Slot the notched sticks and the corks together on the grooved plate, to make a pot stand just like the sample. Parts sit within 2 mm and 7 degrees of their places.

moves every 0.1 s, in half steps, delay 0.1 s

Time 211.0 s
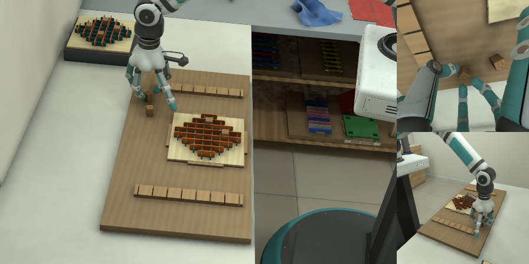C538 R483753609501600500407501464033t500475647i613463629m515520647r486520647l387464629e565630598

hold
hold
hold
Rt500505500m498497500r502497500
R502498501t500506500m497496500r503496500
Rt500506500r503496500
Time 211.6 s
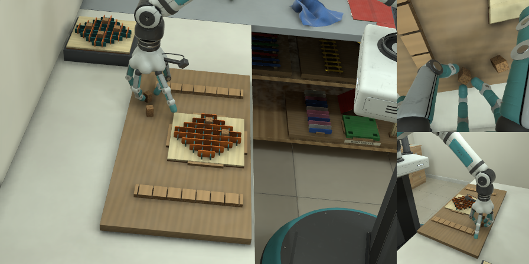C538 R483754609500600500407500464032t500476647i613463629m514520647r486520647l387464629e565630598

Rt500506500m497496500r503496500
Rt500506500m497496500r503496500
Rt500506500m497496500r503495500
Rt500502500m499499500r503495500
Rt500503499m499498499r501499499
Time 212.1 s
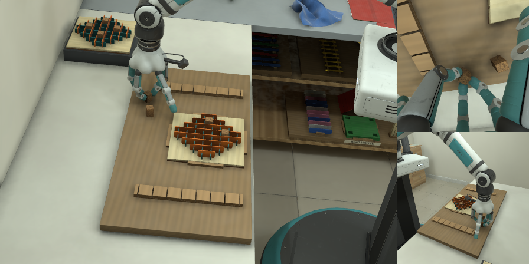C538 R483754609500600500407500464018t500485648i613463629m511515647r490514647l387464629e565630598

Rt500506496i499500502m497496497r502498497l501500502
Rt500507496i495502504m496495497r503498497l503501503
Rt500505497i494502505m497495497r502498498l505501504
Rl506502505
Ri499500501r502498499l506502505
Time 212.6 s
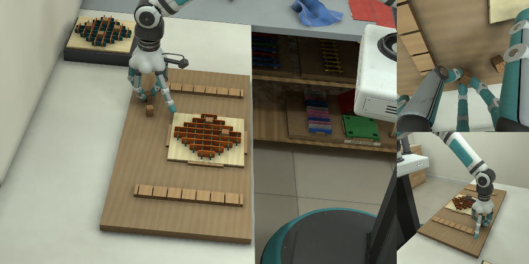C538 R483754609500600500407500464016t500486647i607465634m511515647r491513646l390464631e565630598

Rl505501504
R502490501l505501504
R502476501i501500499r503498499l505502504
R504460500500504500500t500505498l505502503
R509448495497512497500
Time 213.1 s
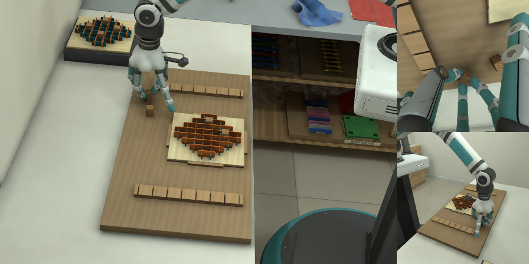C538 R483752609500600500407500464016t500486647i606466636m511515647r491513646l397466637e565629598

R517446479496522494500i498501502m496494497l502501501
R534456460495532491500i496501502l501500501
R552472439493540491500i497501502
R563486422492546488500t500506497m495494497r503498498l502500501
R568494416491550485500i496501503l503501501
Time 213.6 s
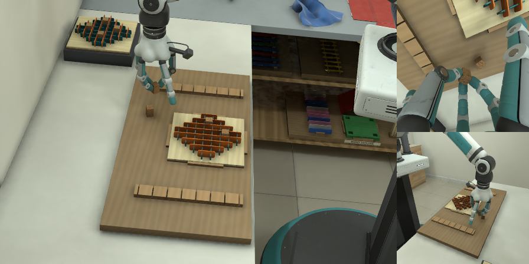C538 R490741600505600496401505486016t500486647i602467638m511515647r491513647l401468640e570620595

R568498416491550485500l502501501
R563498422490546487500l501501501
R557500431491540490500
R549500440493534491500i500500499l501500501
R542502453495530491500
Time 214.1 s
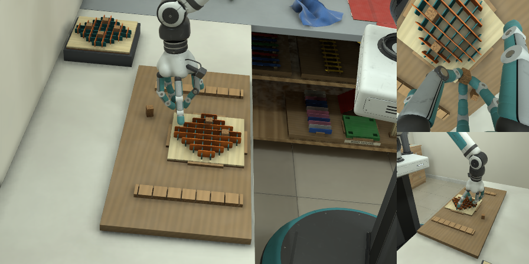C538 R507740579513598485405516528016t500486647i598468641m511515647r491513646l404469641e576611588

R532508466494522493500i500500499
R518516484497512497500i498501501
R507516494498504499500
R503508499
hold
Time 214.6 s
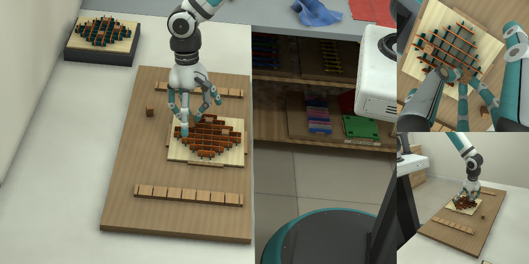C538 R513743571514597480412522543016t500486647i596469641m511515647r491513646l404469642e577610585

hold
hold
hold
R504506502493502501500
R504512502488502503500
R503512503
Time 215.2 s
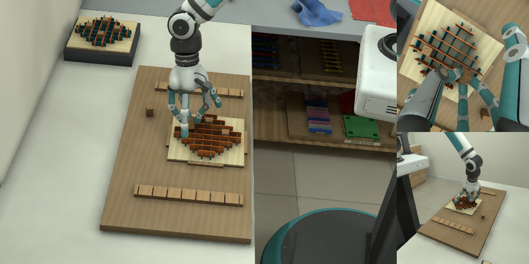C538 R514745570514596476413523543016t500486647i596469642m511515647r491513646l404469642e576611586

R503506503m495493496r503499499
R504502502
R503500503
R501502503502500501500
R502502501504500500500
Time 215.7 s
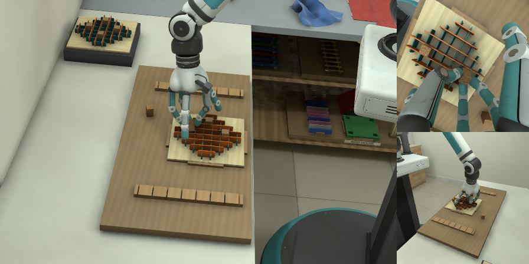C538 R514746571513596474412523543016t500486647i596469642m511515647r491513646l404469642e576612587

R503502497511500500500
R502502494513500499500
R500502496511500500500
hold
R501500503505500504500
